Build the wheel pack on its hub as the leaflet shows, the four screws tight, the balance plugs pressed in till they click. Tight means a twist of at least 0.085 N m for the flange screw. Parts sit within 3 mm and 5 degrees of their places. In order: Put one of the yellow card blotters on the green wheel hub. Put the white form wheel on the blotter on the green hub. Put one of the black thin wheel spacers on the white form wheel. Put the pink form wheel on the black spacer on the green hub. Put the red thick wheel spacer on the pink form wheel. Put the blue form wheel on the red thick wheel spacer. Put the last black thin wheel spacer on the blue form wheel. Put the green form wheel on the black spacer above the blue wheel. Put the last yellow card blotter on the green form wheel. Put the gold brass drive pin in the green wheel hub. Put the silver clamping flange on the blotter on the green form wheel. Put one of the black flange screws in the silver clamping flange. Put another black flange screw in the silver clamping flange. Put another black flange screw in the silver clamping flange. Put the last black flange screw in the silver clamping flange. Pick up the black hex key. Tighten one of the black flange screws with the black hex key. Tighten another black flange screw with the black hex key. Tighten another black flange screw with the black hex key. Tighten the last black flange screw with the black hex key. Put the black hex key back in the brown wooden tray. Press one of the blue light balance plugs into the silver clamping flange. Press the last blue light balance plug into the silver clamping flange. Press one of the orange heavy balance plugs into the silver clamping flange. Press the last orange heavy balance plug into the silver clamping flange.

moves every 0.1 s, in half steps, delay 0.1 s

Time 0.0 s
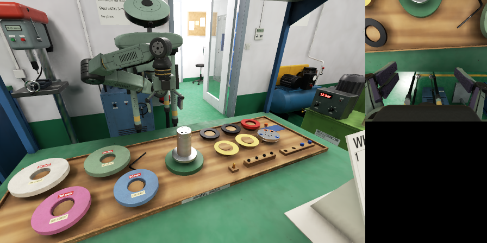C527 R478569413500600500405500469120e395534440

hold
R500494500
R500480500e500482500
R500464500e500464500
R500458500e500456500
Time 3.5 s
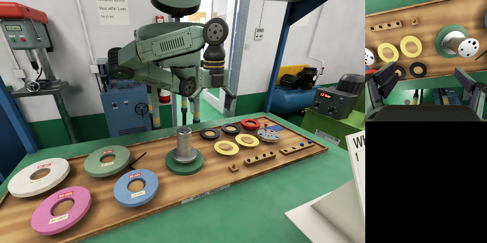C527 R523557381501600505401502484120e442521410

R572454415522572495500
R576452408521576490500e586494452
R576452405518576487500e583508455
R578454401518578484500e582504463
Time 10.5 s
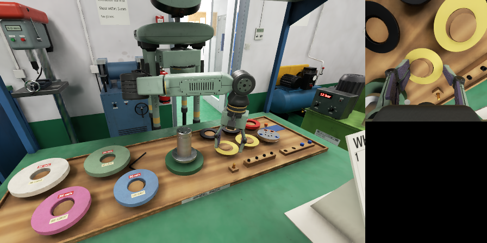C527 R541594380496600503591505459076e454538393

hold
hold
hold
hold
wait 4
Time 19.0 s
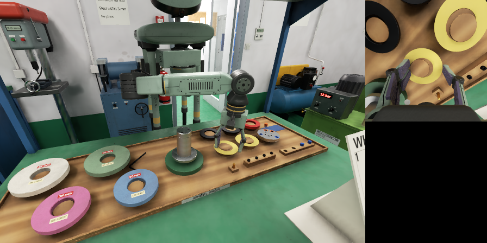C527 R541594380496600502591504459074e454538394

hold
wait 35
R491502502
R497502500
R499502498
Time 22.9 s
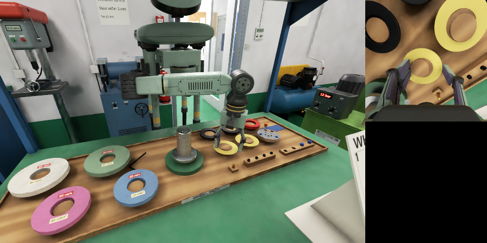C527 R540593380496600502591504459073e454538394

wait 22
R497502500
hold
hold
hold
hold
hold
hold
hold
hold
hold
hold
hold
hold
hold
hold
hold
hold
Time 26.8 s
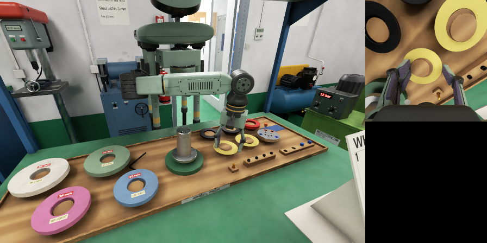C527 R540593380496600502591504458073e454538394

hold
hold
hold
hold
hold
R497502500501498502490
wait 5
R496504501
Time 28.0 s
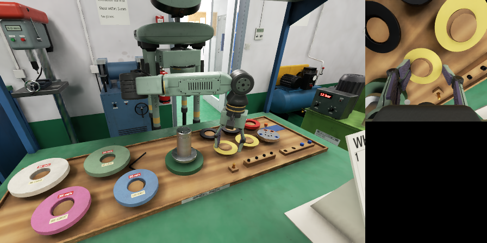C527 R540593380496600502591504459073e454538394

hold
hold
hold
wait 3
R502506499
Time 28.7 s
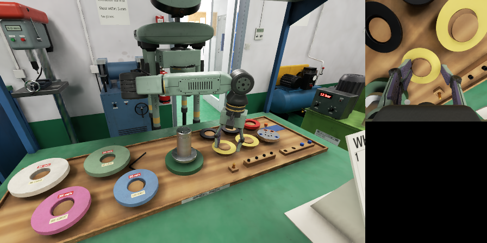C527 R540593380495600503591506459066e454538394

hold
hold
R502506499500500500514
hold
R502504499499500498490
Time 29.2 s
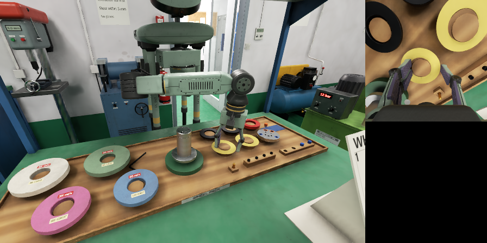C527 R540593380495600503591506459070e454538394

R500502500499500498495
R500500500500500500500
hold
hold
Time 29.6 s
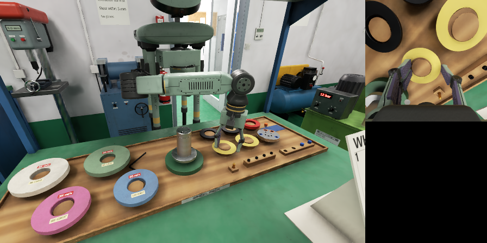C527 R540593380494600503591506459068e454538394

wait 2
R500498500
R498494501499500498540
R495492504499500496500
R491494505498500494500
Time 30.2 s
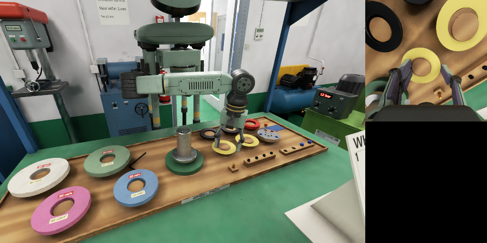C527 R540593380495600502591506459069e454538394

R488496505498500494500
R488496505498500494500
R490496504498500494500
R491498502
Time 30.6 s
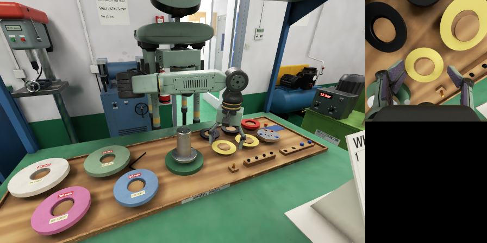C527 R537592381499600501591501459100e449538396

R494500502
hold
hold
hold
R501510502
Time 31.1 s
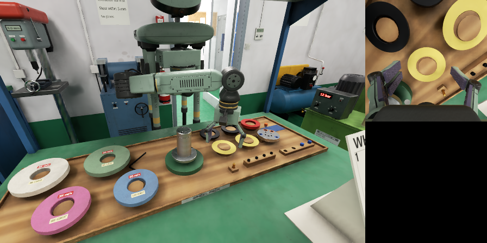C527 R536591382500600500591500459108e447539397

R503520503
R503522500
R502516499500500500475
R500508500
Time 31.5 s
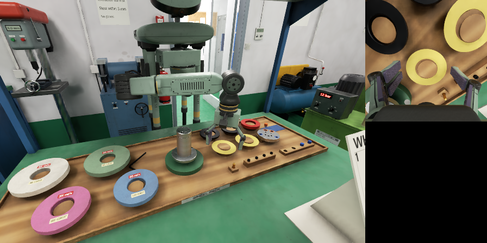C527 R537595382500600500591500459108e448540397

R501504502
hold
hold
R500500500
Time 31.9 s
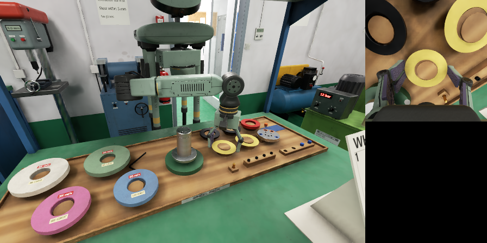C527 R537596382500600500591500459093e448540397

hold
hold
hold
hold
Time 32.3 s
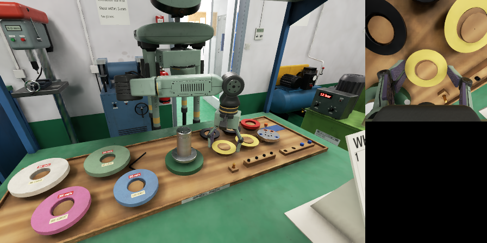C527 R537596382500600500591500459092e448540397

R500494500
R499486498
R495472497
R488458495
R472438489
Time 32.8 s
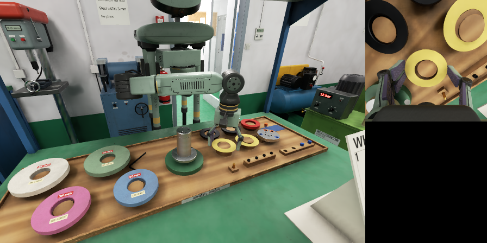C527 R536593382500600500591500459092e447539397

R457422484
R445412482e466478532
R439410479
R431418475e465460546
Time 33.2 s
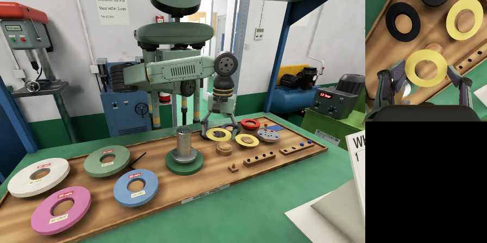C527 R528577379501600500591499459092e442534403

R425432472e465452554
R419454467e465472548
R416474464e463502537
R420492466e466506534
